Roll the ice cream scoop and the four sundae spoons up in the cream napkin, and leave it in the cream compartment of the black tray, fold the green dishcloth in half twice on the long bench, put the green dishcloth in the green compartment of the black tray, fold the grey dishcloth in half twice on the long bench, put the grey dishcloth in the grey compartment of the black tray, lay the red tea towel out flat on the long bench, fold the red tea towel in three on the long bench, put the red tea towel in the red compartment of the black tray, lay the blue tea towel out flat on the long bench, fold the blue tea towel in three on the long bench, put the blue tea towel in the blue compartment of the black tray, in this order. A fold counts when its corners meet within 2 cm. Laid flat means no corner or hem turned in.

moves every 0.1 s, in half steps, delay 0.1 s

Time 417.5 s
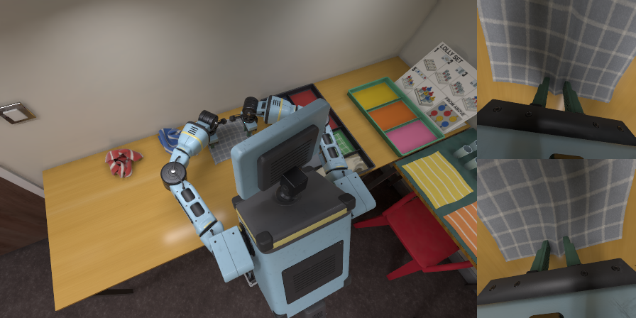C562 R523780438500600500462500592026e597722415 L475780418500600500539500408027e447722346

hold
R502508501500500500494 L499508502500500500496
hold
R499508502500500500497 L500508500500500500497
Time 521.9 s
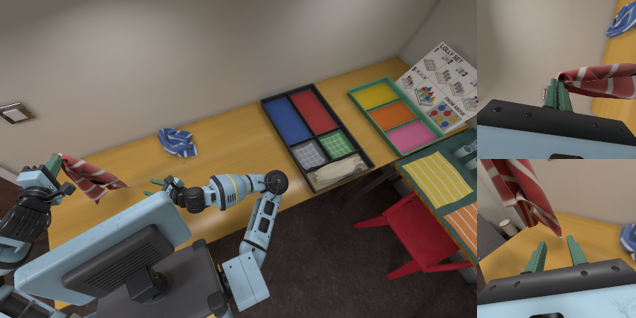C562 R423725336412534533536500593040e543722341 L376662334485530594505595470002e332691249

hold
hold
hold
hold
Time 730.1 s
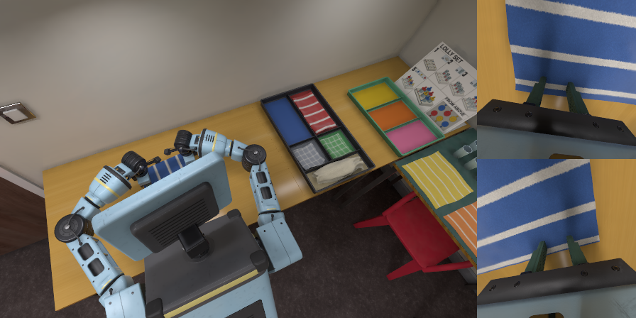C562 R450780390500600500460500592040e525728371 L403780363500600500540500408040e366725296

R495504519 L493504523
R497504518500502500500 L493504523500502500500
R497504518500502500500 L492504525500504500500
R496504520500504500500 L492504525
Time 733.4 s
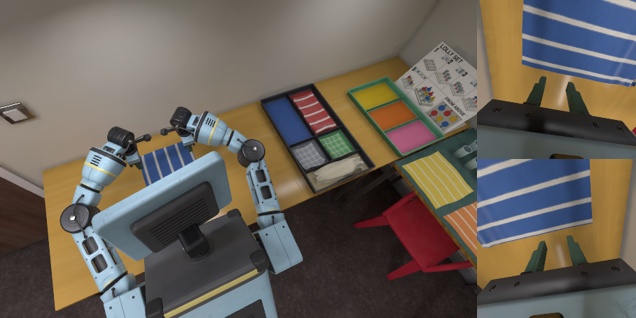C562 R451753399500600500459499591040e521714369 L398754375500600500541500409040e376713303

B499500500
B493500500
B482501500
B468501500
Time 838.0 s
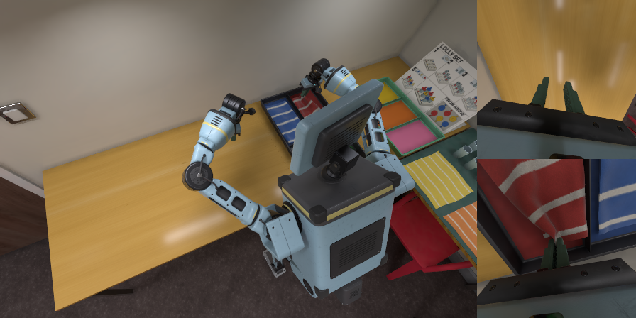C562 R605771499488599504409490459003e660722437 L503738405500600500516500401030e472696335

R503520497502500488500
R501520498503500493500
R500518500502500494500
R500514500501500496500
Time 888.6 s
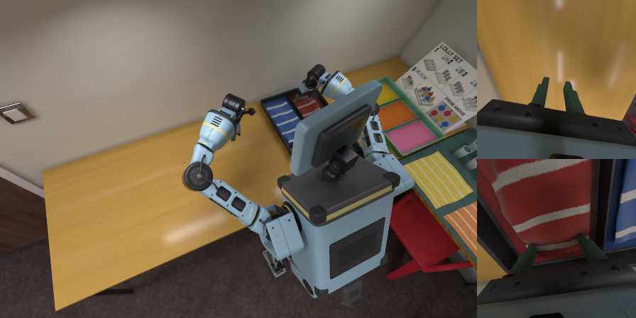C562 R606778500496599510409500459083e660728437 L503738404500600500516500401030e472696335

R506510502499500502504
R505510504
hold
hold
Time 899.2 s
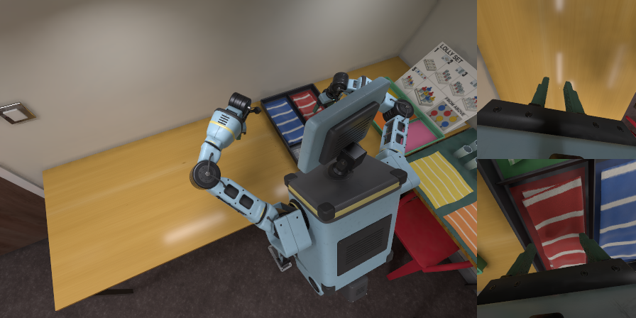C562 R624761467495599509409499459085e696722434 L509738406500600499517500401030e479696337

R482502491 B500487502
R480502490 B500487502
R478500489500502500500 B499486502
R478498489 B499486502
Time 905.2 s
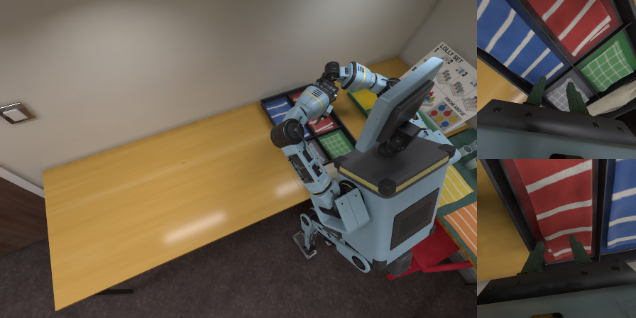C562 R619763488496600509409500459048e695720465 L604749437500600500587500451041e554688378

R492510531 L557534524500466500500
R491510529 L560532521500466500505
R492510527 L562530522503466499500
R494508528500500500495 L562528524503466499500
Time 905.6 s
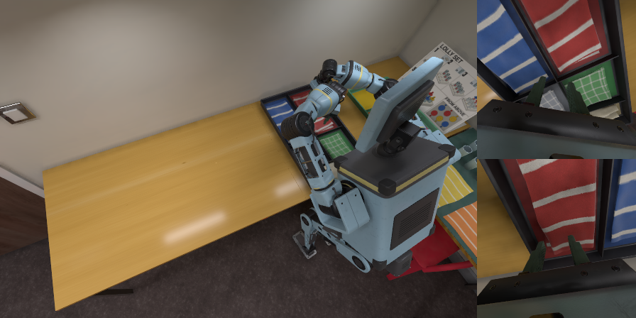C562 R617765494496599509409500459044e692721464 L617756442500600499597500475046e565689387

R492508527 L562530524500466500500
R492508527 L562532524500468500500
R492514525 L554538521500472500500e554514527
R494520521 L541544516500476500503e545514522
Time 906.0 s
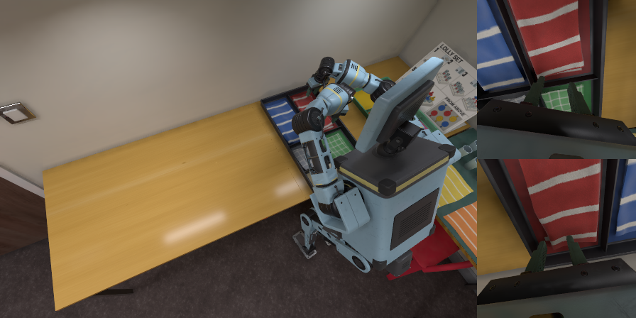C562 R615767500496600509409500459039e687722463 L630762447500600499600500501046e577692394

R496524511 L524544509503486499500
R499522504500500500503 L507538503503496499495
R499512502 L500522500500500500500
R500504500502500501495
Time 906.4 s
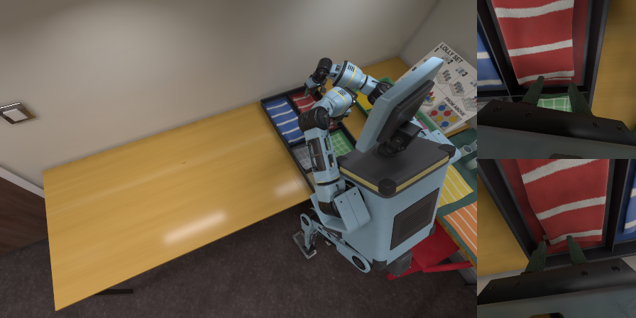C562 R614772503496600509409500459042e685724462 L636771449500600500599500512043e583695397

hold
R502500501500500500500
hold
hold
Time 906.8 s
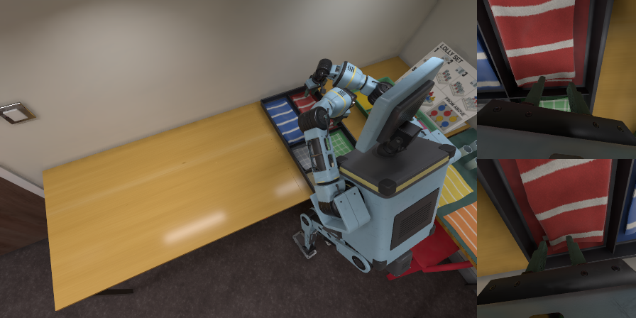C562 R615772503496599510409500459037e685724462 L636772449500600500599500512044e583696398

hold
R500502500 L500504500
R500506500499500502500 L500508500499500502500
R499514502 L501514498
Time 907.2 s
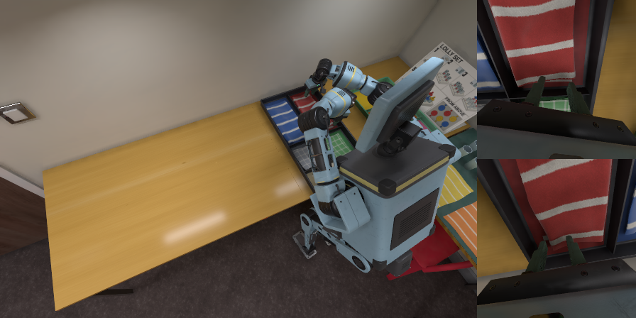C562 R614773503496599509409500459037e685724462 L636773449500600500599500512044e583696398

R501516503499500504500 L503518497499500504500
R500518500499500504500 L502520494499500504500
R500518500499500504500 L501518496499500504500
R498516499499500504500 L500514496
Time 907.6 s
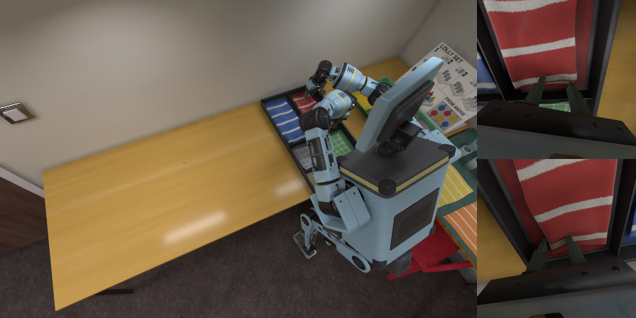C562 R615776503493599508409497459037e686726463 L636776449497600499599503512044e584697399

R500510500 L501510496499500502500
R500504500 L501506498
hold
hold
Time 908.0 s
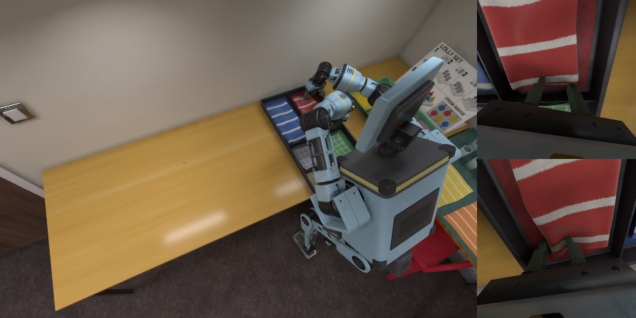C562 R614778503492599508409496459037e687728463 L636778448496600498599504512044e585698399

hold
R499502502 L500502500
R499504502 L500504500
hold
R500504500 L500504500
L500506500
R500506500500500500507 L498504499500500500507
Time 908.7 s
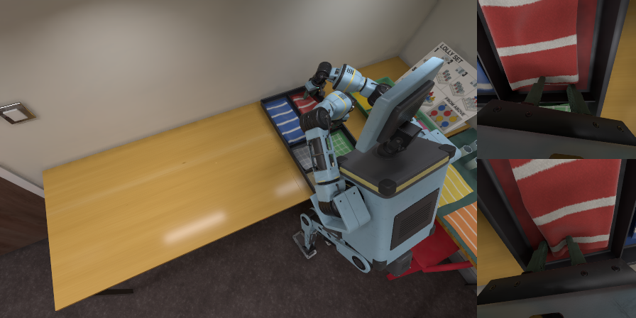C562 R614778503492599508409496459037e687728463 L637779448496600498599504512044e585698399

R498506499 L497504501
R496506499500500500514 L496506500498500499507
R496506499 L496504500
R496506500498500499507 L496504500500500500507
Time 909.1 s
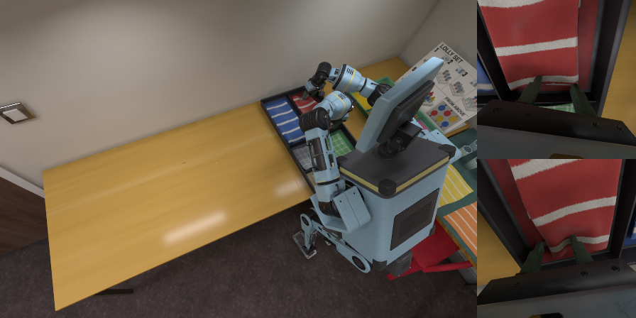C562 R614778503492599508409496459051e687728463 L636779448497600498599504512057e585698399

R494506498 L495504502
R496504499500500500506 L495504502500500500507
R494504498 L493504502
R496506500500500500507 L496506500500500500506
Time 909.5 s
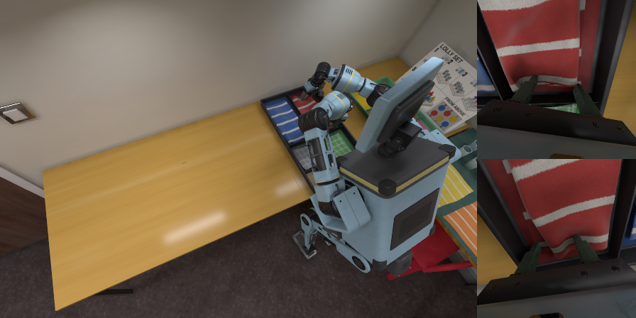C562 R613778503493599508409497459064e685727462 L635779448497600499599503512070e584698399

R494506498 L496504500
R496504499500500500507 L496504500500500500507
R494504498 L494504500
R496506500500500500507 L494504500500500500507
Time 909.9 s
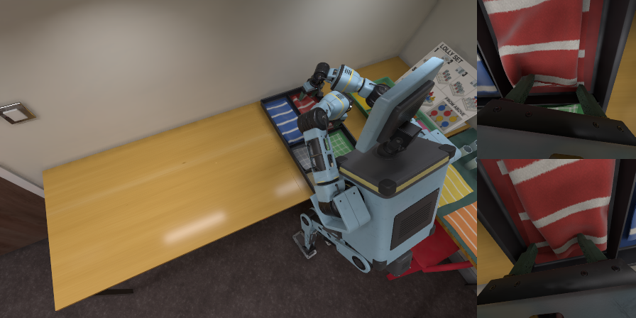C562 R612778502493599508409497459078e684727462 L634779448497600499599503512083e583698399

R494506498
R496504499500500500507 L496506500500500500506
R496504499 L495504502
R496506500 L496504500
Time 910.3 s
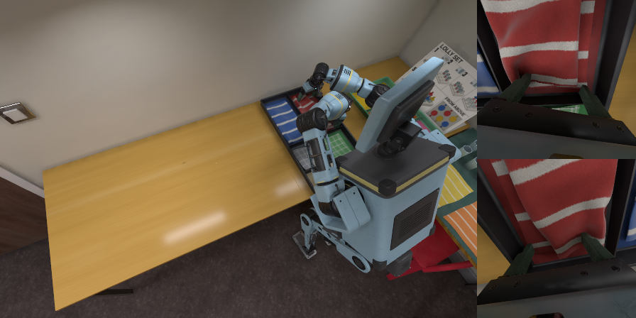C562 R611778502494599509409498459092e683727462 L633779449498600499599502512095e582698398

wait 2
L497506501
hold
L498504499498500499500
hold
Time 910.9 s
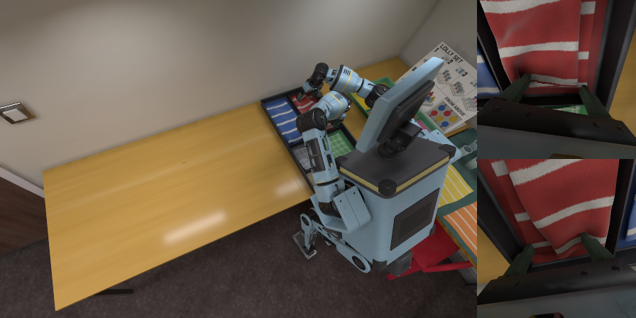C562 R611778502494599509409498459092e683727461 L633779449498600499599502512095e581698398

hold
R498498499 L500496500500500500500
R498488499500500500500 L500486500500498500497
R500474500 L502470501501496498500
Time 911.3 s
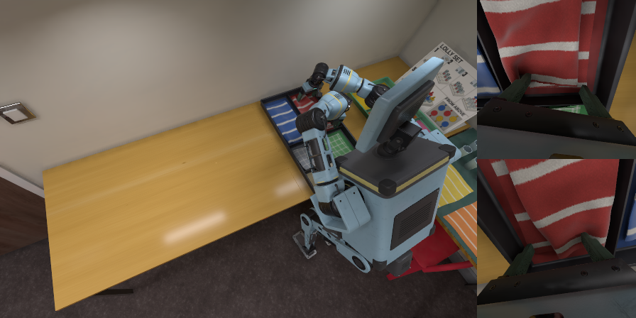C562 R611778502494599509409498459092e682727461 L633778449498600499599502512096e581698398

R504464501500500500492 L504462501501494498492
R507472503 L510476502501490498492
R511486504501500498492 L517492507500486500492
R513498505501500498492 L521500508500486500492
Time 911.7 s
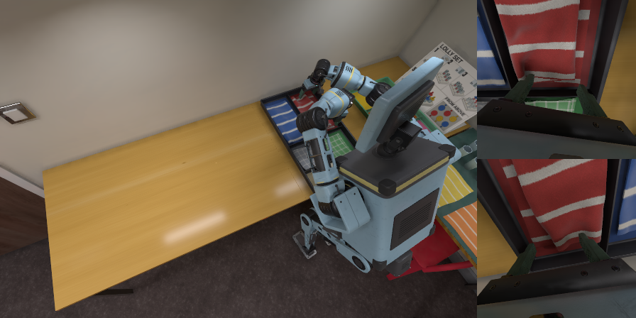C562 R611772502494599509409498459084e683724461 L634772449499600499598501517084e581695397

R512500507500500500492 L519502507500486500492
R507500503500500500492 L511502504500490500492e500518506
R502500501500500500493 L504500501500496500492e487532510
L499500502500500500492e476542508
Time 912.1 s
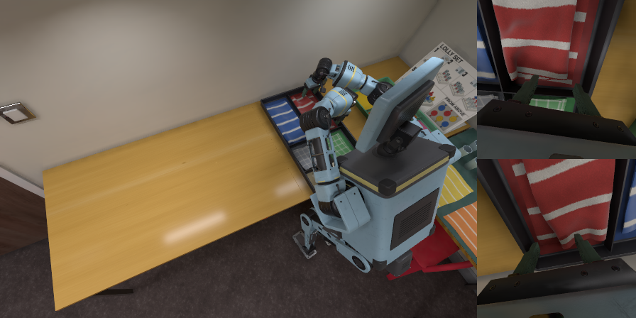C562 R614772503495599509409499459068e685724462 L637772450499600499596501527068e584697399

R500502500500500500492 L499500502500500500492e477546508
R504502501 L506502502500496500492e488540508
R509500505500500500492 L516502504500490500492e507524509
R513498505 L522500509500486500492e519510507
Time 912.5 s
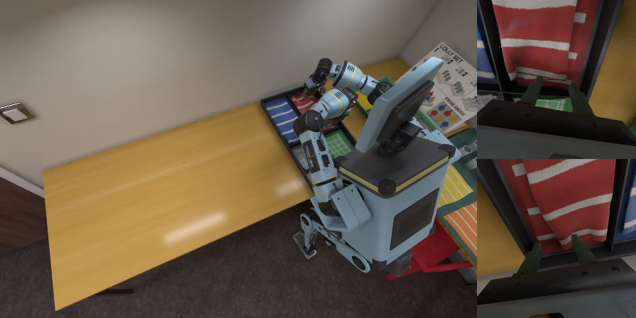C562 R614772503495599509409499459058e685724462 L638772451500600499596501528052e580706401

R516498504500500500492 L524498509501486498492
R513500505 L519500507501486498492
R509500504501500498491 L513500505500490500492e511508504
R506500502 L507502505500494500492e509510505
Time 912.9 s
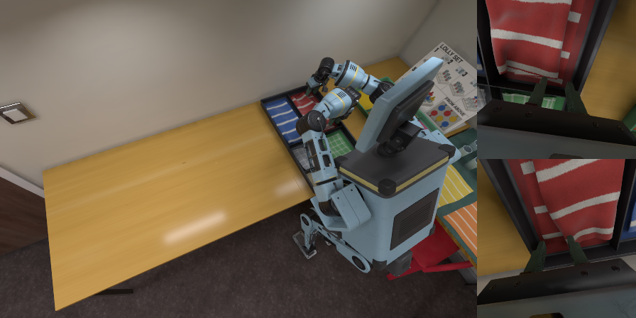C562 R617771504495599509409499459042e688724463 L642772452500600499592500538036e584707402

L502502501500498500492e501508503
L500500500500500500492
R500500500 L500500500500500500492
L500500500500500500492
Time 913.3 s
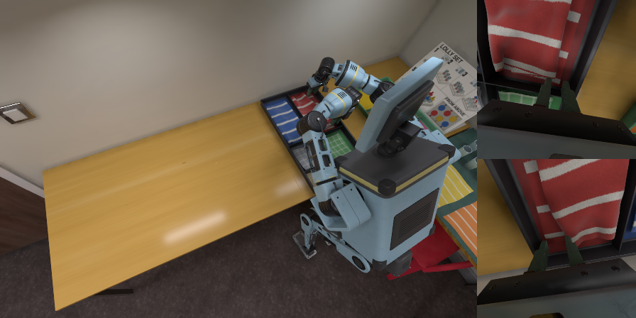C562 R618772505496599510409500459033e688724463 L643772453500600499591500540020e585709403

L500500500500500500493
L500500500500500500494
hold
R502504501498500499494 L501500503
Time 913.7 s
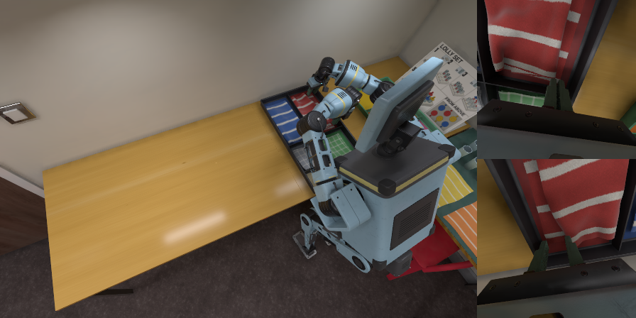C562 R618771505496599510409500459033e688724463 L643772453500600499591500540003e585709403

R503508503494500498500 L502504505e503510503
R505512504493500497492 L503508508500500500497e502522505
R506514507494500498494 L506508507e505518504
R505512504496502499500 L505508504e503516503
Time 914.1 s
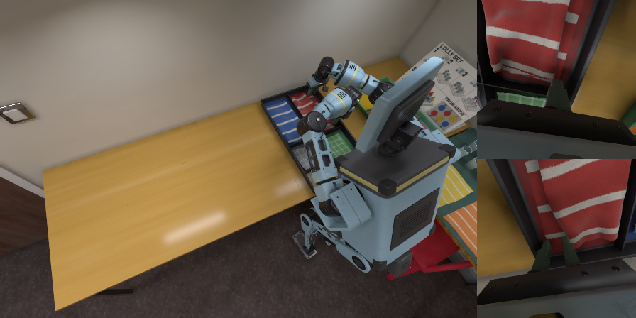C562 R618773505497600506409500459024e686724463 L643773454500600499591500541000e585711403

R502508501496500499500 L504508501502500501500e499518504
R500506500 L500510500e496516500
R500512500 L498516499e497512501
R500514500 L500518500e499512502
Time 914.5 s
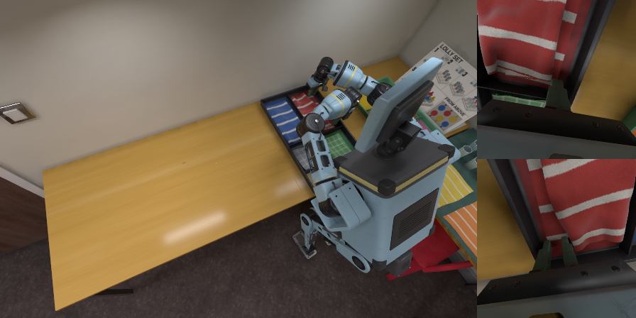C562 R619775506498600504409499459021e685726462 L644775454500600500591500540000e586715404

R500514500498502499500 L500520500
R502512501 L496514499
R500504500 L491506496
L490506494
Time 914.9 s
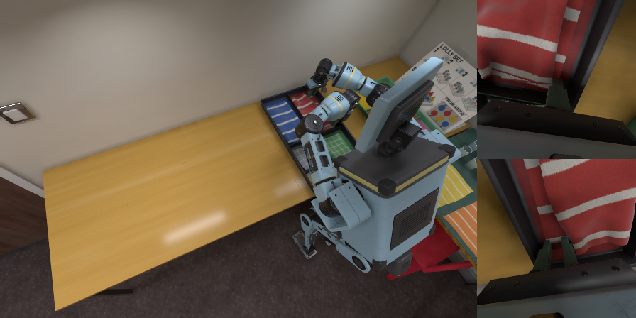C562 R619778506498600503408499460021e685727462 L644779454500600500591500541000e585717404

R500504500499500502500 L493508497499500502500
R499506502 L494508500
R501504503
hold
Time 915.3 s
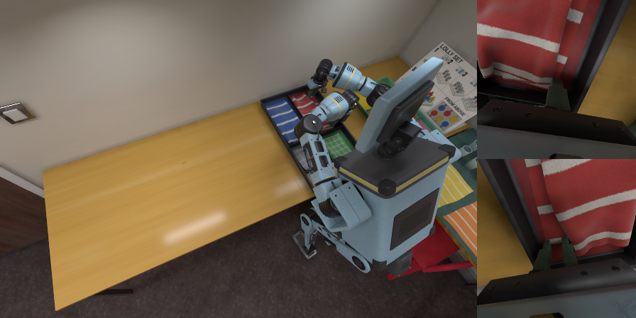C562 R619779506497600503408499460021e685727462 L643779453499600500591501541000e584717404

hold
R500502500
R500504500 L498506499
hold
R499506502 L497504501
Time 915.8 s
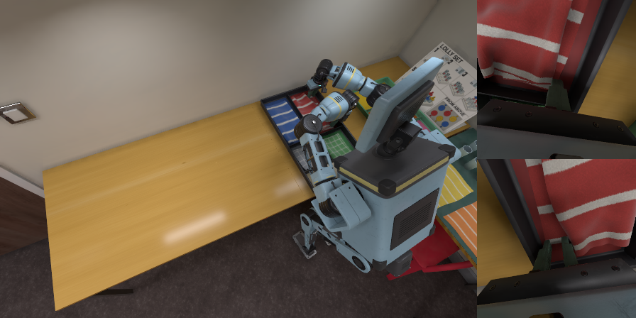C562 R619779506497600503408499460021e685727462 L642779453499600500591501541000e584717404

R497506501500500500505 L496504500498500499514
L494504498497500501508
R498504499 L493504497499500502512
L493504497499500502500
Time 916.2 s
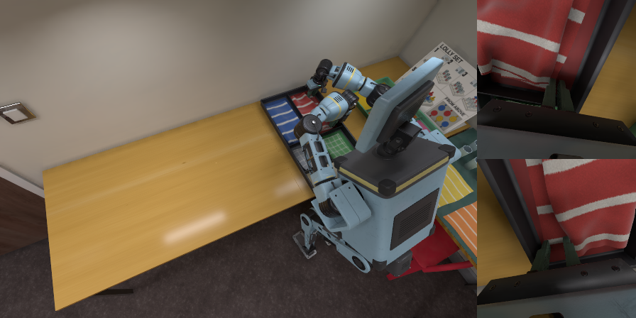C562 R619779506497600503408499460026e685727462 L642779453499600499591501540008e584717404

R496504499 L492504499499500502507
L493504497
R496502500500500500504 L493504497499500502506
R496504500 L493504497
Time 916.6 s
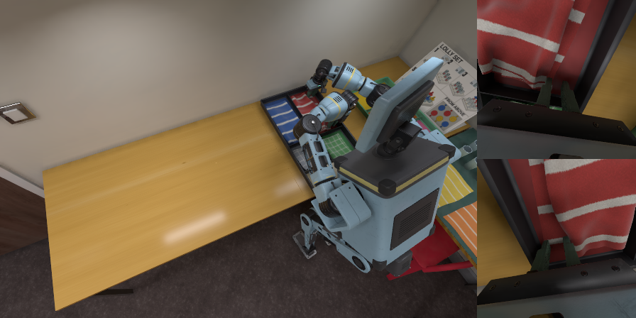C562 R619779506497600503408499460026e685727462 L640779452498600499591502540024e583717404

R496504499500498500503 L493504497500500500506
L491504496
R496506499499500502503 L493504497498500499507
L493504497
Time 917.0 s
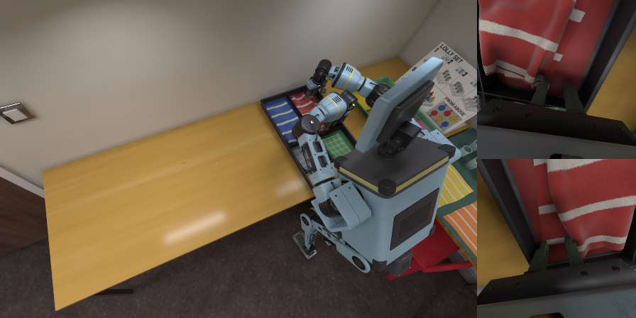C562 R618779505498600503409499459035e684727462 L639779452498600499591503540036e581716403

L494504498
R497506501
L498506499
hold
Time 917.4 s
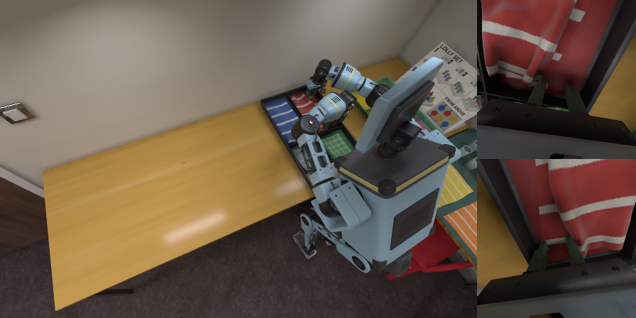C562 R618779505497600503409499460035e684727462 L638779452498600499591503540037e581716403

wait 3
L499504497
L501504498501498498496
L506504500501498496500
R497504501500500500500 L509502504502500494496
L509504504503500493500
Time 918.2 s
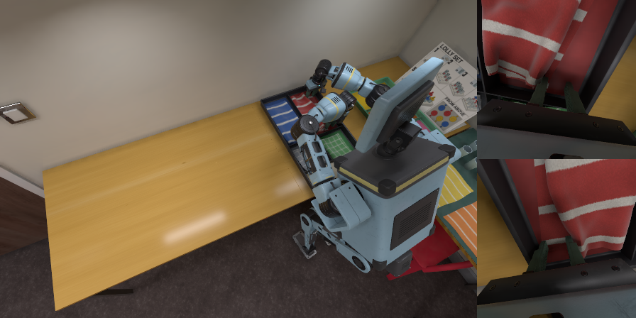C562 R618779505497600503409499460035e684727462 L638779451499600499591502541033e580716403

L509504504503500493496
L511504504503500493500
R500504500 L511504504502500494496
L509504504502500494500
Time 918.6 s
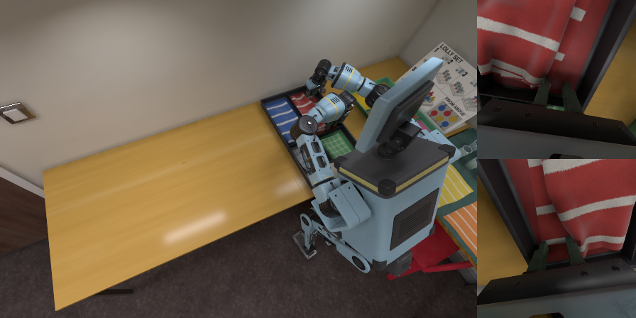C562 R617779505498600503409499460035e683727462 L640779452503600501591497541025e579717403

L511504504501500496496
L511504504
L512504502501500498496
L512504502
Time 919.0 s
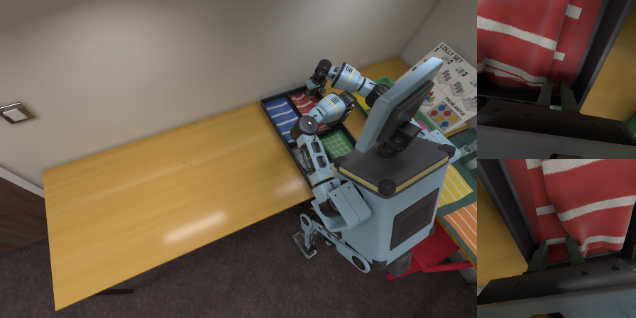C562 R618779505497600503409499460035e684727462 L642779453505600502591495541017e580717403

L511504504498500499496
L511504504498500499500
L507502503
hold
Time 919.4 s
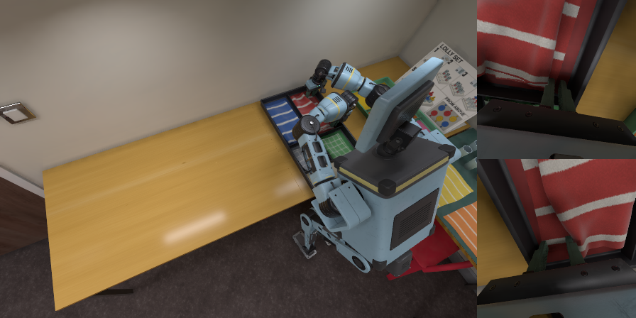C562 R618779505497600503409499460035e684727462 L644779454505600502591495541009e582718404

L502504501
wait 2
L501500503502502494500
L499498502504502489500
L495496502504500489500
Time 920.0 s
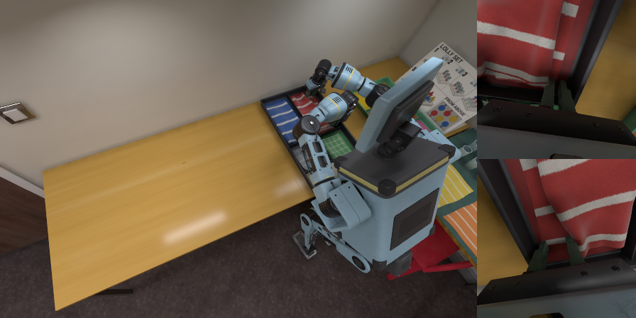C562 R618779505497600503409499460035e684727462 L645779454507600503591493541009e582718403

L495496502503500493503
L494498504500500500503
L494500504499500504495
L493500502497500507500
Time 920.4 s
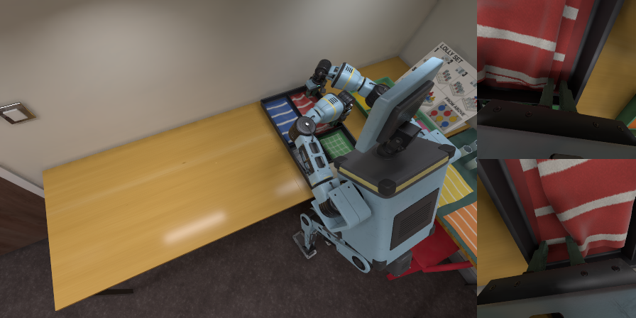C562 R618779505497600503409499460035e684727462 L644778454511599505591488540012e578719403

L492502499496500511500
L494502500495500513497
L496504500496500511500
L496506500494500510500
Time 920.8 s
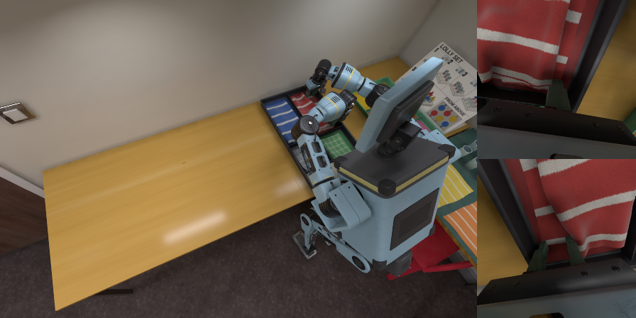C562 R618779505497600503409499460035e684727462 L642778454504600502591495540000e581718403

L499506497494500510500
L501504498497500507500
L500504500
hold
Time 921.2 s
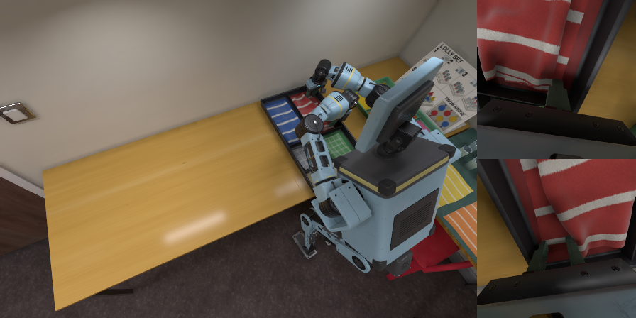C562 R618779505497600503409499460035e684727462 L642779454497600498591503541000e585717404

hold
hold
L500506500
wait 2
L500506500500500500514
L500506500499500502508
L498506499498500506509
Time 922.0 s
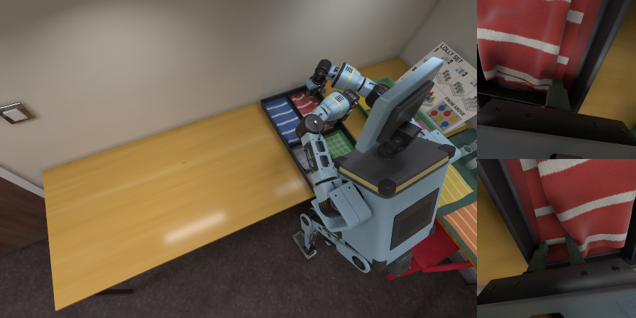C562 R618779505497600503409499460035e684727462 L642779454497600498591503541001e586717404

L497506501497500507500e510512502
L497504501498500506505e510522506
L498506499
L496506499499500502505
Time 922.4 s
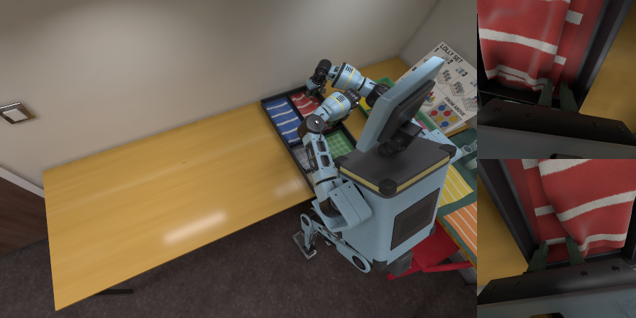C562 R618779505497600503409499460035e684727462 L642779454493600497591508540015e588719405

hold
L500506500500500500506
hold
L498506499498500499505
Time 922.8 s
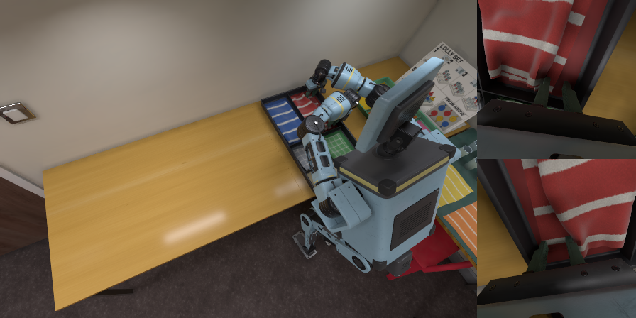C562 R618779505498600503409499460035e684727462 L641779454492600497591508541026e587719405

L496506499
L496506499499500502505
L494506498
L496508499500500500505
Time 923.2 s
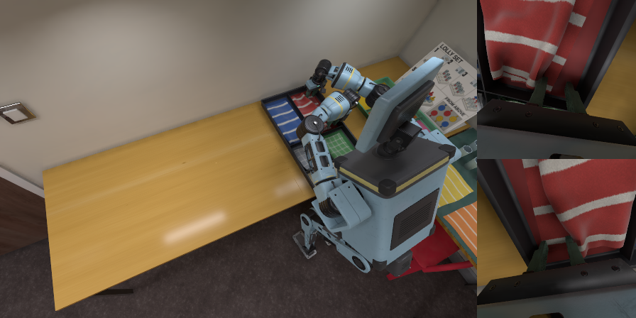C562 R618779505498600503409499460035e684727462 L641779454492600496591508541035e587719405

L494506498
L496506499
L496506499
hold
